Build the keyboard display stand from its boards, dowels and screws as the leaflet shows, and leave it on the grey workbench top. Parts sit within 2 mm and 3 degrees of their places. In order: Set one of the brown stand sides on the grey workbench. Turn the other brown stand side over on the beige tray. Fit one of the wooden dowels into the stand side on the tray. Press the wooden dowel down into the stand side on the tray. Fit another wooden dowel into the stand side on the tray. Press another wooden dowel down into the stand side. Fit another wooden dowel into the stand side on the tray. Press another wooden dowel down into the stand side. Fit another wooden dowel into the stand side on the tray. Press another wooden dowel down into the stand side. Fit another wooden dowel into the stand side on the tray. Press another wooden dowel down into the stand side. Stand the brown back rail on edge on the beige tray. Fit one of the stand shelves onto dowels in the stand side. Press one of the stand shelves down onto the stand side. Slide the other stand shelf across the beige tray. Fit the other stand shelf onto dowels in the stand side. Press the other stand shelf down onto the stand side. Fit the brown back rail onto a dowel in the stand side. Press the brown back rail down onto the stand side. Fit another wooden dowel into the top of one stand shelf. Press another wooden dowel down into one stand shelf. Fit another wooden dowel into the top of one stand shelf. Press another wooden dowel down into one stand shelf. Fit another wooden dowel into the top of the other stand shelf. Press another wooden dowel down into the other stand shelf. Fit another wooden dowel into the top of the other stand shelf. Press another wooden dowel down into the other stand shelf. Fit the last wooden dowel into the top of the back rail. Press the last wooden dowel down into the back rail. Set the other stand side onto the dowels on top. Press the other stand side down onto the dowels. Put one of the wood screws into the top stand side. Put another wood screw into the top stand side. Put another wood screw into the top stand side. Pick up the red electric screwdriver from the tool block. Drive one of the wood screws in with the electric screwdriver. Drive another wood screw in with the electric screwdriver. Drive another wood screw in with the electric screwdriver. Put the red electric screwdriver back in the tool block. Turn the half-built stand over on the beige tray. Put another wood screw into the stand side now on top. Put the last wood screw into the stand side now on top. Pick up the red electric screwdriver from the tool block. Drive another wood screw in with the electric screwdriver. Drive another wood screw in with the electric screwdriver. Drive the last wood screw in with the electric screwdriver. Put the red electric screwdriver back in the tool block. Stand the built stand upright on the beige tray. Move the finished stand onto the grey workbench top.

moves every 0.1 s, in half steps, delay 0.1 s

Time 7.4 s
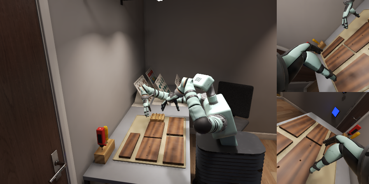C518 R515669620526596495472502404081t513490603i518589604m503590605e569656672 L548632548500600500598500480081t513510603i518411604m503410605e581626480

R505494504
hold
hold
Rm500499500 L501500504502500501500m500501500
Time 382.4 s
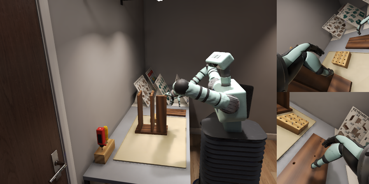C518 R584687705485595474406495535064t513503606i517578605m503579605e668598715 L557653632493595531571527435058t513496604i517427605m504424605e561594537

R499486504t500501499i500494500m500495500 L515582565504466485500t500499500i500501500m500502500e501566598
R493486504500498500500t500503500i500495500m500495500 L519580564502466486500t501488500i500508500m500504500e513562599
R491488504502498499500t500504500i500498500m500498500 L521578562502468486500t500499500i501500500m500502500e522564596
R491488502503498497500t500502500i500498500m500498500 L526578562500468485500t500491500i500505500m500504500
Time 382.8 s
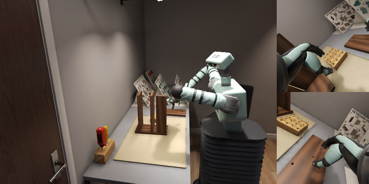C518 R583684706486595473406495533053t513506604i517572605m503572605e668597715 L560671647496595531587518455046t513489605i517432605m504428605e563608558

R492486500503500497500t500503500i500497500 L530576563496466484500t500504500i500496500m500501500
R490488497t500499500i500499500m500499500 L534576562494466484500t500504500
R490490497504500499500 L535568558494470486500e559582577
R494492498t500499500 L524540534496482493500i500499500e540562543
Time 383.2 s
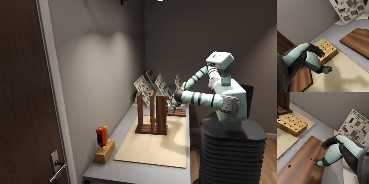C518 R580683707488596475406497533050t513508604i517570605m503571605e667598715 L566689661501596527597505478048t513490605i518430605m504430605e574624577

L510512507
hold
hold
B500499500
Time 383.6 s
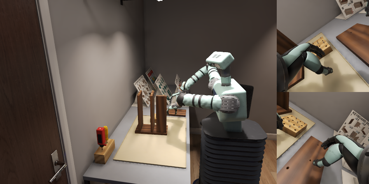C518 R580682707488596477406496533050t513508604i517570605m503571605e667598715 L568692664501596526598503483050t513492605i518429605m504430605e575626579

B500490500
B500476500
B500464500
R505504510498500499500 B500459500
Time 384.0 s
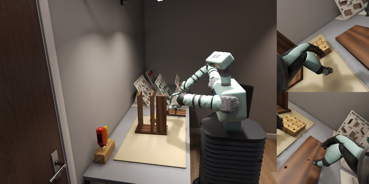C518 R580681710488597477406496533050t513508604i517570605m503571605e668598720 L569692667502596527598503483050t513492605i518429605m504430605e577627584

B501462500
B501473500
L498494485502500499500 B500488500
L497492480
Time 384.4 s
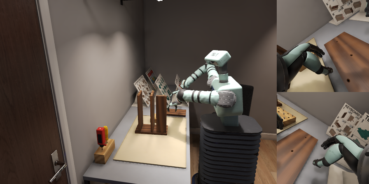C518 R584683730488596475406497533050t513508604i517570605m503571605e671598736 L573693687501597525598503483050t513492605i518429605m504430605e579626599

hold
hold
hold
hold
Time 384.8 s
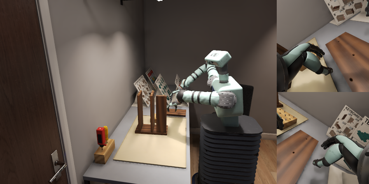C518 R584682727489597477406497533050t513508604i517570605m503571605e671598736 L572692684502596527598503483050t513492605i518429605m504430605e579627599

hold
hold
hold
hold
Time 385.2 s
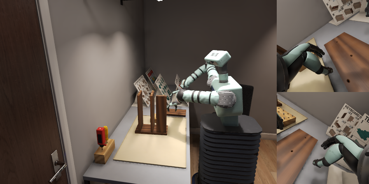C518 R584682728489596476406497533050t513508604i517570605m503571605e671598736 L572693685502596526598503483050t513492605i518429605m504430605e579627599

R501518496 L502508499
R501540496 L504518501e506528502
R500546494 L504520501e506534500
R500544492 L502520499e506530500
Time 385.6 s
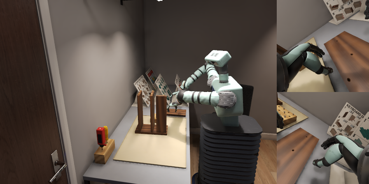C518 R584688727489596476406497533050t513508604i517570605m503571605e668602738 L573695685502596526598503482050t513492605i518429605m504430605e580631599

R500544492 L501520496e508524502
R500544492 L503520497e510520503
R502540494 L504520499e510522503
R501538496 L502522499e510528503
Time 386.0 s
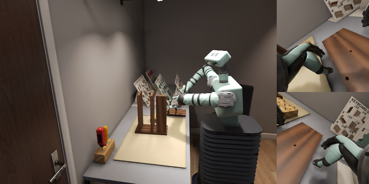C518 R583697726489596476406497533050t513508604i517570605m503571605e665608739 L573700685502596526598503483050t513492605i518429605m504430605e581634599

R501532496 L501522498e508530500
R500524494 L502520499e510528501
R499512489 L505510504
R500500485 L505500510
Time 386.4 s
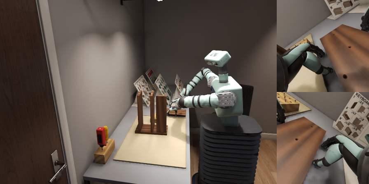C518 R583706725489596476405497533050t513508604i517570605m503571605e663614741 L573705685502596526598503483050t513492605i518429605m504430605e583640599

R499496481 L506498514
R497496480 L506498514m500499500
L505498510
R498498487t505499500 Lt505500500i502500500
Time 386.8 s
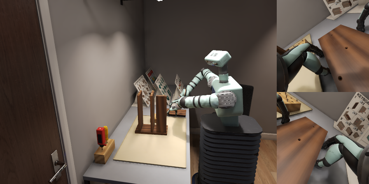C518 R583706723489597477406497533050t508509604i514571605m503571605e663615741 L573706688501597526599503483050t508492604i514430605m504429605e585641602

Lt506500500i503500500
Rt507499501i504500501 Lt508500500
Rt508499501 Li504499501
R498492487t509499501i505500501 L505492506t510500501i505499501
R498486487 L505486506
R499480487t510498500i506499500 L507478506502502501500t511500501i506500500
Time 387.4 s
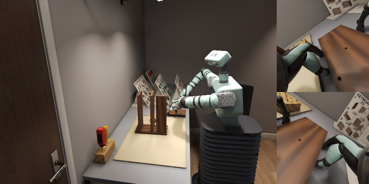C518 R583705723488597478406497533049t509509604i514571605m503571605e663615741 L573706688501597526599503483050t508491604i514429605m504429605e585641602

R500472485t511497500 L509472505t512501500
R501466484t511497500i506498500 L510466503t513501500i506501500
R501468484t512497500i507498500 L509466505
R499478483 L508476507t514502501i506502501
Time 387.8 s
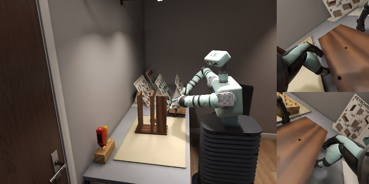C518 R583700724488597478406496534050t510509604i515571605m503571605e664610740 L573700688501597526598504483050t509491604i516428605m504429605e583638601

R499490483t513497500i507498500 Li507502501
Lt515502500
Rt513497500i507498500 L508494507
R497488480t514498500i508498500 L509486505t509498500i504502500m500501500
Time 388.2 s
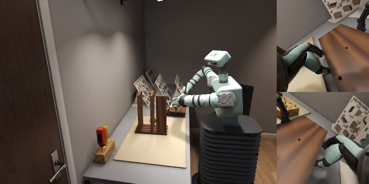C518 R583699724489597478406497534050t511508604i516571605m503571605e664609740 L573699688501597526598504483050t510492604i517429606m504429605e583638601

R495454476496496501500 L506452500501500498500t505489500i501507500m500504500
R490418468496494501500 L506414495t504482498i501511499m500507499e484438499
R488400463496494501500t512498500i507498501 L503398490501500498500t505487499i502510499m500504499e482412499
R486398463494494500500t512499500 L500396485501500498500t506495500i503507500m500501500e485404496
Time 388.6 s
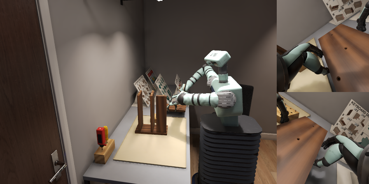C518 R582690723489597478406497533051t513507604i518570605m503571605e667604738 L572690686501597525599503484043t507486604i514429605m504432605e580631600

R484400460t511500500 L496398484501500498500t506503501i504505500m500498501e487414488
R481402457i506501500 L493400481t506505501i504503500e487432482
R478402454t510501500 L492400479502502499500t506506501i504502500m500498500
R477402452498494501500i505501500 L488402476502502499500t506507501
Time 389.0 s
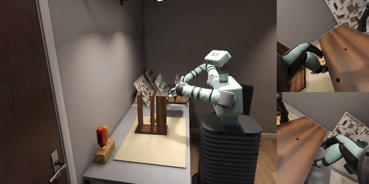C518 R578666717490597476405498532051t514506605i519569605m503571605e672595735 L569666681501597524599503486038t506482603i513430605m503432605e574609593

R476404447t510502500i505502500 L487404471i505501500
R474406445t509502500 L486406469500500500500t507507501m501498500
R471408444496496501500 L483408466e490464468
R469410441i504501500 L481410463502502499500t507506501
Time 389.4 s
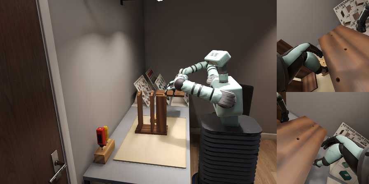C518 R574649710490597477405498531051t514507605i519570605m503571605e671595735 L565648674500597524599503488041t506484603i513430605m503431605e572600587

R466414436 L477414458502502499500t507506501
R464416431498494501500t509501499 L475418455
R462420429e416512503 L473422450500502500500i505502501
R462426424 L472426446
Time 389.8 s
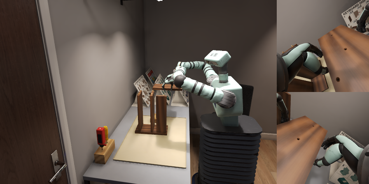C518 R565629698491597476404498529050t513508605i518571605m503571605e654599737 L557628662501597525599502489044t506486603i513429605m503430605e569590572

R457432419498496501500t509500500i504500501 L469434441502500499500
R454440416497494503500 L464442436
R453452411 L462452431i505502500
R450462406498496501500t510500500 L460460428500502500500
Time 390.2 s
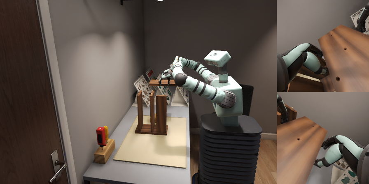C518 R557617686491597476404498528050t512508604i518571606m503571605e639598735 L549617649501597525599502490044t506486604i513428605m503430605e568586561

R449472404 L457472425500500500500
R449480404498496501500 L455482425e491522439
R447488403498494501500 L455490425502502501500
R447492401 L456494423
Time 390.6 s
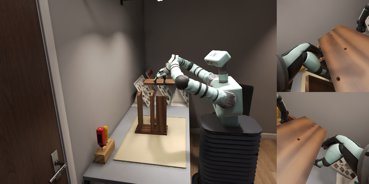C518 R543611666492597476404498526050t512508604i518571606m503571605e615595721 L537611630500597525600502491045t506487604i513428605m503430605e567589542

R447496401i505501499 L456494423
R449496402t511500500 L455494425500502500500
R453496405 L457496427
R457498412 L461500434502502501500
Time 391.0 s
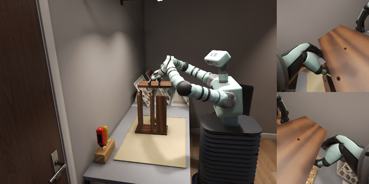C518 R531611647492597476403499525050t512508604i518571605m503571605e600593706 L525611611500597524600502492046t507487604i513428605m503430605e568593528

R471506435 L475508457
R485518458 L491518481
R496524478 L502524501
R503524490 L509524511
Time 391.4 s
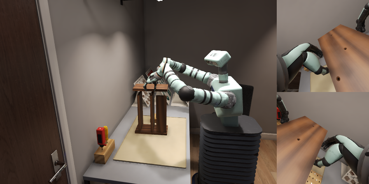C518 R524615637492597476403498525050t512508604i518571605m503571605e595595699 L518614600500597525600502493046t506487604i513428605m503430605e569598522

R505514491i504500500 L511512513
Rt512500500i504500501
L509496511
hold
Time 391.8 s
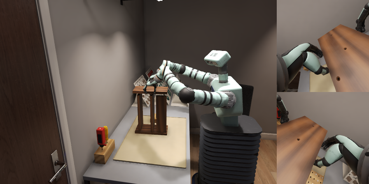C518 R524618637491597475403498525050t512508604i518571605m503571605e595597700 L518617601499597525600502493046t506487604i513428605m503430605e569599521

R505496491 L509496513
R507498498 L511498520502504499500
R508500502496498499500 L512502524
R507498498 L513500520
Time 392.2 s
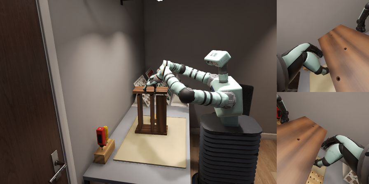C518 R525618638491597476403498525050t513508604i518571606m503571605e596597700 L518618601500597525600502493046t506487604i513428605m503430605e568599522

R507496492498498499500
Ri503500500 L509494511
hold
hold
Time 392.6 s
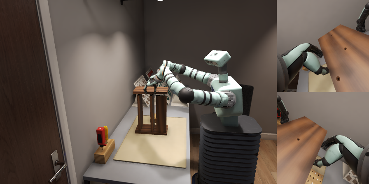C518 R525619639492597475403499525050t513508604i518570606m503571605e596597701 L519618602500597525600502492046t506487604i513428605m503430605e568599523

R505496489498498501500 L509496511500504500500
R505498491 L511496513
R503500490i504501500 L511498513
R503500488 L509502511
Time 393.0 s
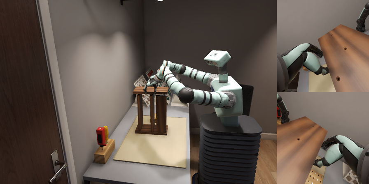C518 R525619639492597475403498525051t513508604i518570605m503571605e596597702 L519619602500597524600502492046t506487604i513428605m503430605e568599523

R505502489 L509502511
R505502489t511501500 L509502511
hold
R503496488
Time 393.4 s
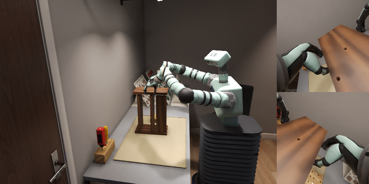C518 R525621639492597475403498525050t513508605i518571605m503571605e596598702 L519620602500597524600502492046t506487604i513428605m503430605e568600522

hold
hold
L509496511
Rt510500500
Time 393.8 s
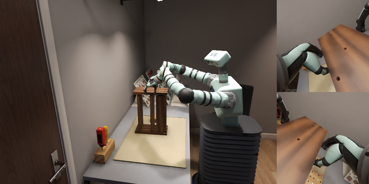C518 R525621639492597475403498525050t513508605i518571605m503571605e596598702 L519620602500597524600502492046t506487604i513428605m503429605e568600522

hold
L509498511
R505500489 L509502511
R503504488 L509504511
R503508488 L509508511
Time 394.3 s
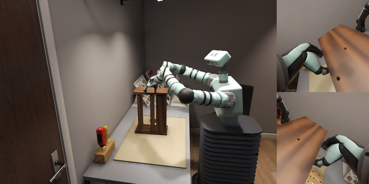C518 R525621639491596475403498525050t513508605i518571605m503571605e596598702 L519620602500597524600502492046t506487604i513427605m503429605e568600522

R503510488t509500500 L507510510
L507508512
Ri503499500
hold
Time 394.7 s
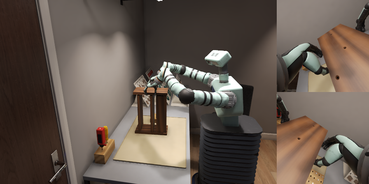C518 R526622639491596475403498525050t513509604i518572605m503571605e596599702 L519621602500597524600502492047t506487604i513427604m503429605e568601522

Ri503498500
hold
R503502490 L507504510
R503500497t508499500i503498500 L505502504
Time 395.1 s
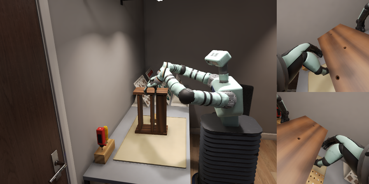C518 R525622639491596475403498525051t513508604i518572605m503571605e596599702 L519621602500597524600502492047t506488604i513427604m503429605e568601522

R505498506498498499500 L504498495
R507496512i502497501 L503496490
R508492517i501498501 L504492487
R508482515i498500500 L504480487
